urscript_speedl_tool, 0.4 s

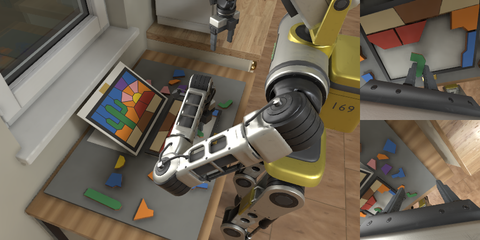R 165 638 966, 0 100 0, 76 0 65, 81. L 64 772 638, 0 100 0, 71 0 70, 18. Base. Camera 839, 0 75 66, 100 0 0

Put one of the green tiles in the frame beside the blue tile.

speedl(in_tool([0.000, 0.000, 0.000, 0.00, 0.00, 0.00]), a=5) # right
rq_move(67) # right
speedl(in_tool([0.087, 0.112, 0.005, 0.00, -0.01, -0.69]), a=5) # left
rq_move(220) # left
set_base([0.000, 0.000, 0.000])
